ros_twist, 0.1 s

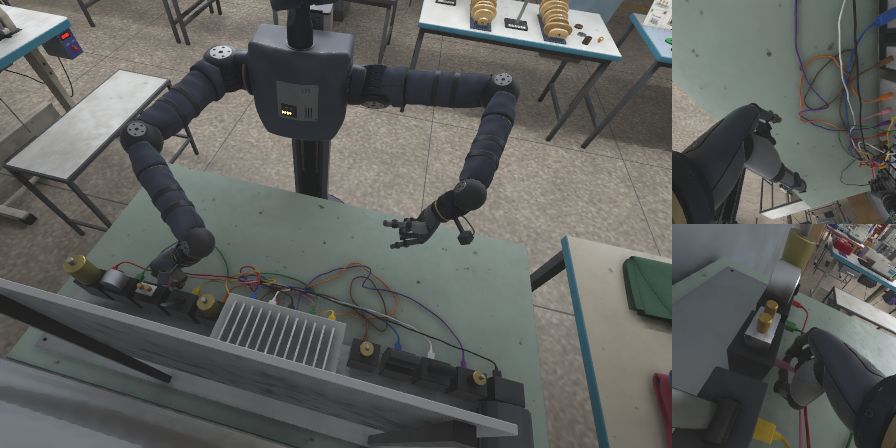R 638 -259 26, 25 -5 -97, -21 -98 0, 0, tips 18 36 106, 19 57 108, 7 45 63, -10 43 56, -22 42 50. L 466 314 155, 9 -94 -33, 3 -33 94, 71, tips 15 12 123, 15 -105 124, 7 -43 74, -10 -40 66, -22 -39 60. Base. Camera 944 188 862, -57 -3 -82, -12 99 5

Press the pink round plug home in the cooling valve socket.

right_twist: {linear: {x: -0.002, y: -0.006, z: 0.000}, angular: {x: 0.00, y: 0.00, z: 0.19}}
right_gripper: {position: 0.000}
right_thumb: {thumb_x: 0.000, thumb_y: 0.000, thumb_z: 0.000}
right_index: {index_x: 0.000, index_y: 0.000, index_z: 0.000}
right_middle: {middle_x: 0.000, middle_y: 0.000, middle_z: 0.000}
right_ring: {ring_x: 0.000, ring_y: 0.000, ring_z: 0.000}
right_little: {little_x: 0.000, little_y: 0.000, little_z: 0.000}
left_twist: {linear: {x: 0.000, y: 0.000, z: 0.000}, angular: {x: 0.00, y: 0.00, z: 0.00}}
left_gripper: {position: 0.071}
left_thumb: {thumb_x: 0.000, thumb_y: 0.000, thumb_z: 0.000}
left_index: {index_x: 0.000, index_y: 0.000, index_z: 0.000}
left_middle: {middle_x: 0.000, middle_y: 0.000, middle_z: 0.000}
left_ring: {ring_x: 0.000, ring_y: 0.000, ring_z: 0.000}
left_little: {little_x: 0.000, little_y: 0.000, little_z: 0.000}
cmd_vel: {linear: {x: 0.000, y: 0.000}, angular: {z: 0.00}}
